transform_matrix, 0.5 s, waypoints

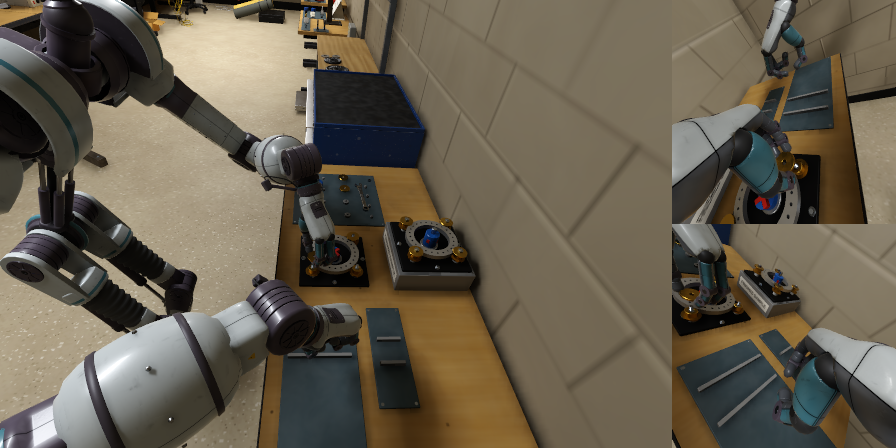R 607 -365 902, -1 0 -100, 91 42 -1, 10, tips 24 37 133, 26 79 135, 8 54 93. L 575 -91 889, -1 0 -100, -54 84 1, 32, tips 21 -32 153, 34 -84 154, 9 -84 154. Base. Camera 548 -707 1554, 9 74 -66, 100 -5 8
right matrix: -0.419 0.908 -0.013 0.607 0.908 0.419 0.005 -0.365 0.010 -0.010 -1.000 0.902; gripper: 0.010; thumb: 0.024 0.037 0.133; index: 0.026 0.079 0.135; middle: 0.008 0.054 0.093
left matrix: -0.839 -0.544 -0.010 0.575 -0.544 0.839 0.004 -0.091 0.006 0.009 -1.000 0.889; gripper: 0.032; thumb: 0.021 -0.032 0.153; index: 0.034 -0.084 0.154; middle: 0.009 -0.084 0.154
base: 0.000 0.000 0.000

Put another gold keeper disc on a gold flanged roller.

right matrix: -0.419 0.908 -0.012 0.607 0.908 0.419 0.005 -0.365 0.010 -0.009 -1.000 0.903; index: 0.026 0.080 0.135
left matrix: -0.842 -0.540 -0.010 0.572 -0.540 0.842 0.003 -0.098 0.007 0.008 -1.000 0.872; gripper: 0.017; thumb: 0.022 -0.043 0.151; index: 0.033 -0.079 0.153; middle: 0.009 -0.081 0.153
